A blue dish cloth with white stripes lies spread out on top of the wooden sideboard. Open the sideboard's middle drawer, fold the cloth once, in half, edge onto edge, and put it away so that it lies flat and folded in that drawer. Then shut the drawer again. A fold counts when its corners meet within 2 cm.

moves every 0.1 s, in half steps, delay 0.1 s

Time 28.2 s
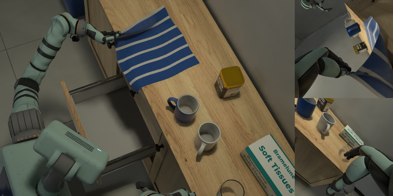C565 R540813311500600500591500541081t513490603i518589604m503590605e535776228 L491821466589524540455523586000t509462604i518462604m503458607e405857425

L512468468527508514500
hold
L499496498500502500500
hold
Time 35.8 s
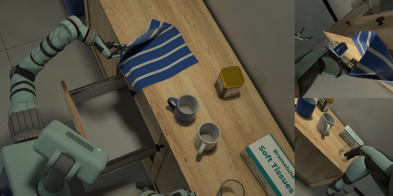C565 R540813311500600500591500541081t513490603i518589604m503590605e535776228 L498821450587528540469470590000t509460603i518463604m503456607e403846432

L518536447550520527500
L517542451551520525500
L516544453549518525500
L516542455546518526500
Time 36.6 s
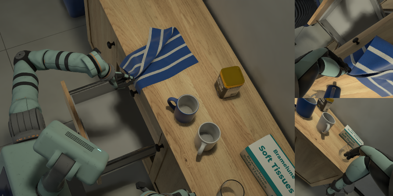C565 R540813311500600500591500541081t513490603i518589604m503590605e535776228 L506841430586533539514411544000t509459603i518463604m503456607e408832439

Le513494504
L496498499500502500500
L496496499
hold
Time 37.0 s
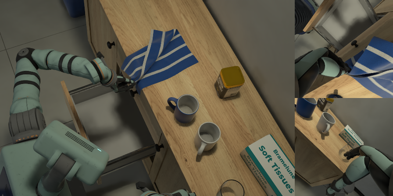C565 R540813311500600500591500541081t513490603i518589604m503590605e535776228 L506843428586534538519409537000t509459603i518463604m503455608e410830440

hold
hold
hold
hold
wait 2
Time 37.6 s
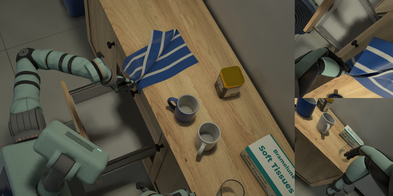C565 R540813311500600500591500541081t513490603i518589604m503590605e535776228 L506843428586534538519409537000t509459603i518463604m503455608e410830440

hold
hold
hold
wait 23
L502506486
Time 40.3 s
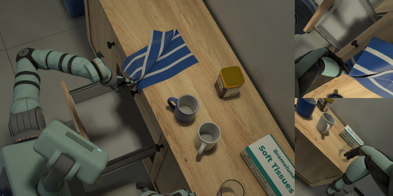C565 R540813311500600500591500541081t513490603i518589604m503590605e535776228 L506843428586534538519409537000t508458603i517466603m503453608e410830440

L506518473
L507522477i497514491
L505522485t509474484i498513491
L500514492t507484492i499505497m501512493
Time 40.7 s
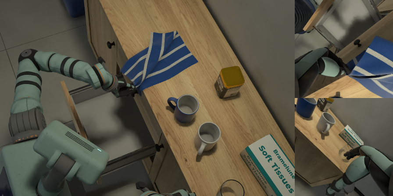C565 R540813311500600500591500541081t513490603i518589604m503590605e535776228 L508847425586534538519409537000t508458602i517468601m503453609e412832440

Lt506506500i501489503m500497498
Lt505518502i502475504m500490497
Lt505525503i502474504m500488498
Lt507528504i500476503m500490497
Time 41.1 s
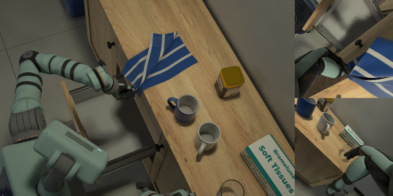C565 R540813311500600500591500541081t513490603i518589604m503590605e535776228 L508849424586534538519409537000t507458600i517465601m503448607e413833439

Lt504516501i499486500m500496499
Lt501504500i499496500m500500499
Lt499498500i500500501
Lm500501500
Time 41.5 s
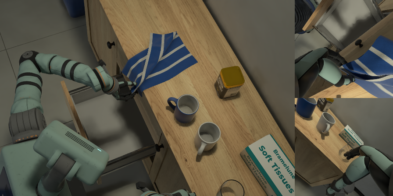C565 R540813311500600500591500541081t513490603i518589604m503590605e535776228 L508849424586534538519409537031t514483604i517439605m503440605e413833439

hold
hold
Lt500499500
hold
hold
hold
L498498499
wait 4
L479502492t500504500i500496500m500496500
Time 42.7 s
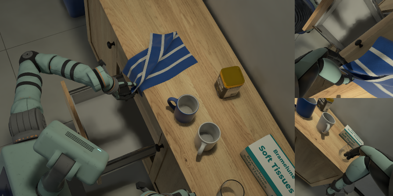C565 R540813311500600500591500541081t513490603i518589604m503590605e535776228 L508849424586534538519409537026t513480605i518441606m503441605e412833439

L463506483
L458506481e467508490
L461506482e470510489
L476504489e485506494
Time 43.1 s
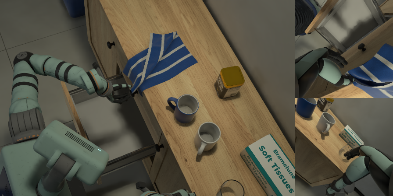C565 R540813311500600500591500541081t513490603i518589604m503590605e535776228 L502850421586534538519409537033t513483605i518438606m503437605e406834438

L491500495
hold
hold
hold
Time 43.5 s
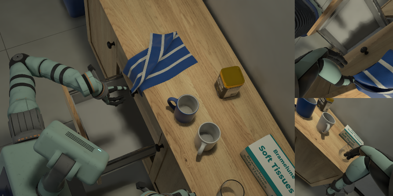C565 R540813311500600500591500541081t513490603i518589604m503590605e535776228 L499852420586534538519409537034t513484605i518437606m503437605e404835437

Lt500503501i500496501m500504499
Lt500511501i498488501m501516489
Lt500520500i496481500m501523475
Lt500522498i495480498m502521463
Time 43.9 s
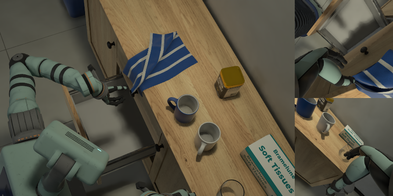C565 R540813311500600500591500541081t513490603i518589604m503590605e535776228 L499851420586534538519409537037t512487605i517433607m503443602e404835437

Lt500517498i497485497
Lm501503483
Lm500501493
Lm500500496
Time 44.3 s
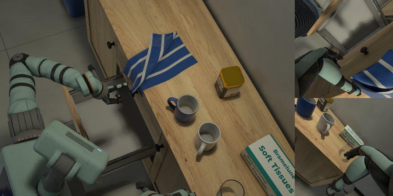C565 R540813311500600500591500541081t513490603i518589604m503590605e535776228 L499851420586534538519409537058t512509604i513413604m505463566e404835437

hold
hold
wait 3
L498474508484480497500t500493501i499503501
L497452516470460495500t500487501i499508501
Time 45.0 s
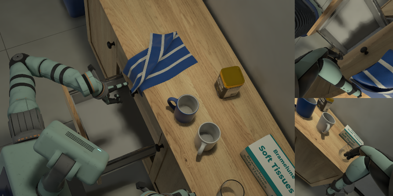C565 R540813311500600500591500541081t513490603i518589604m503590605e535776228 L499851420586534538519409537059t512510603i513413604m505463562e404835437

L499446518464454496500t500485501i500512501
L498444520464454496500t500487500i500511500
L501448525464456496500t500488500i500510500e510462509
L504452530464456494500t500487500i500510500e508470507
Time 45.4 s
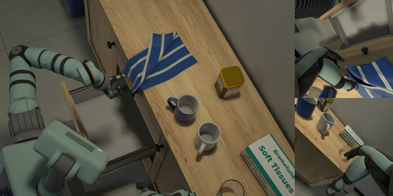C565 R540813311500600500591500541081t513490603i518589604m503590605e535776228 L498841425572543555500422563039t513495605i513424606m505463562e405824440

L509458540464454494500t500493500i500511500e508472507
L515466548464454496500i500509500e515476506
L519472556464454496500t500498500
L520476560466454494500t500498500
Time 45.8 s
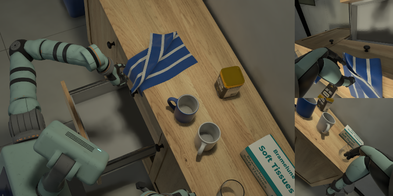C565 R540813311500600500591500541081t513490603i518589604m503590605e535776228 L500833434553558562472443577022t512485605i512436606m505463562e407817442

L521478563466454494500t501496500i501506499
L525480564466456494500t500498500i500501500
L530484567464456494500
L533490570464454494500e546504505
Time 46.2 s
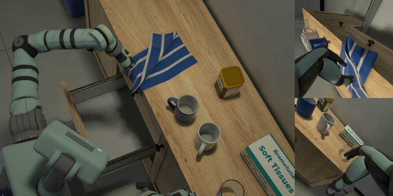C565 R540813311500600500591500541081t513490603i518589604m503590605e535776228 L505829448533574559443466575017t513482605i513441605m505463562e411812443

L541500575466454494500i500499500
L548508577468456495500
L554516579469456493500
L558518580469456493500
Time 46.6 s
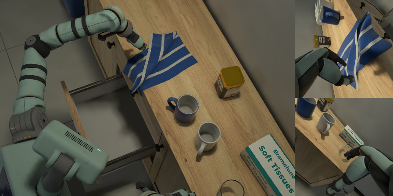C565 R540813311500600500591500541081t513490603i518589604m503590605e535775228 L513830465517588544418488557018t513482605i513439606m505463562e423813444

L558520578468456495500
L554518570472460496500
L534510541485474495500
hold
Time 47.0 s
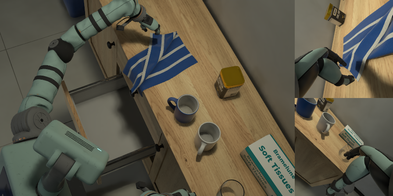C565 R540813311500600500591500541081t513490603i518589604m503590605e535775228 L526835482509597524404502528018t513482605i513439606m505463562e443815441

hold
hold
hold
hold
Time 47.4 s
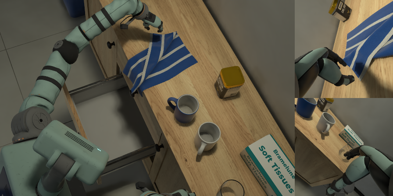C565 R540813311500600500591500541081t513490603i518589604m503590605e535775228 L527835484509597523403504524018t513482605i513439606m505463562e445815441

L501498496
hold
hold
hold
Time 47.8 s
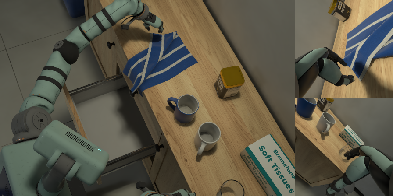C565 R540813311500600500591500541081t513490603i518589604m503590605e535775228 L528836484509597523403504524018t513482605i513439606m505463562e445815441

L512516501500488500500
L525536505500478500500
L522540504500482500500
L513536500500488500500
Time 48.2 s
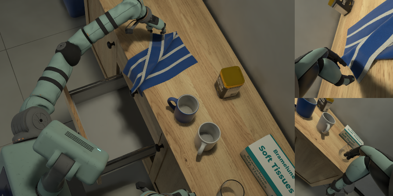C565 R540813311500600500591500541081t513490603i518589604m503590605e535775228 L531841485507597523401503514018t513482605i513439606m505463562e447817440

L502530499
L499528498
L499516498
L499510498
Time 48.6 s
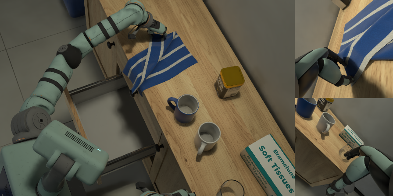C565 R540813310500600500591500541081t513490603i518589604m503590605e535775228 L532847485506597524401503510018t511482604i513439606m505463562e448820439

hold
Lt503501501
Lt504501501
L498508501499500496500
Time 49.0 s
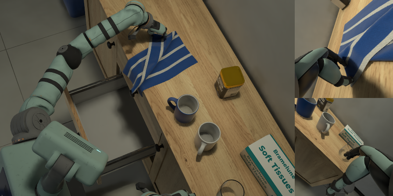C565 R540813310500600500591500541081t513490603i518589604m503590605e535776228 L532847485505597524401503510018t510482604i513439606m505463562e448820439

L498508501500502494500t504497500i500503500
L498508501499502496500t503494500i500506500
hold
Li500506500
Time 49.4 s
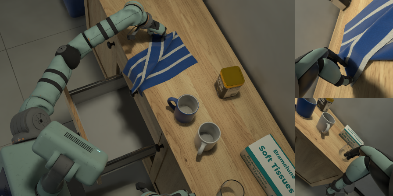C565 R540813310500600500591500541081t513490603i518589604m503590605e535776228 L532847485508597524401505511016t510482605i513443606m505463562e447821439

Lt502494500i500506500
Lt502494500i500506500
L499510502t502493500i500506500
Lt503492500i501507500
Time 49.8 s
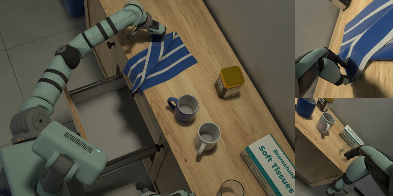C565 R540813310500600500591500541081t513490603i518589604m503590605e535776228 L532847485508597524401505511012t510481605i513450606m505463562e447821439

Lt502492499i501507499
Lt502490499i501507499
Lt502490499i501506498
hold
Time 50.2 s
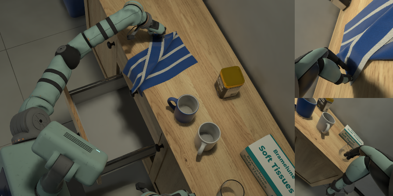C565 R540813310500600500591500541081t513490603i518589604m503590605e535776228 L532847485508597524401505511004t510478605i514457605m505463562e447821439

Lt503491499i500503499
Lt503491499
L502506499500502500500t504491499
L511486493505510504500t504491500i500501500
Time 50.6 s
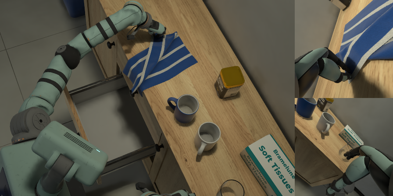C565 R540813310500600500591500541081t513490603i518589604m503590605e535776228 L532847485508597524401505511000t509473605i515461604m505463562e447821439

L519464485511518505500t504492500
L519444478514520508500t502493500
L518440476516522509500t502491499
L518444474516524509500t502489497i501506498
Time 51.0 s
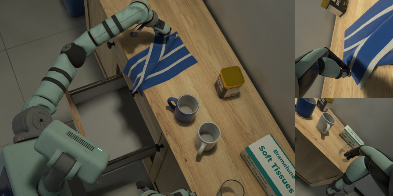C565 R541813311500600500591500541081t513490603i518589604m503590605e535776228 L536840482506595532403498524000t511467606i514459605m505463562e451817439

L521448473516524509500t502495498i500501500m500500499
L523450471516524509500t502497499i500499500
L521452471518526510500t503490497i501507498
L519454470518528510500m500500497
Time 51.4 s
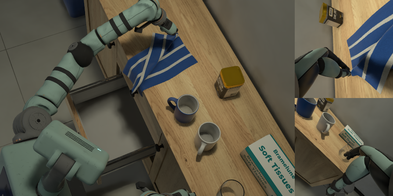C565 R540813311500600500591500541081t513490603i518589604m503590605e535775228 L541829477506590542410487541000t511466605i514458605m505463561e458811436

L519454472516524509500t502495498i500502499
L512470481511514505500t502494498i501504499
Lt502496498i501502499
Lt502494498i501504499
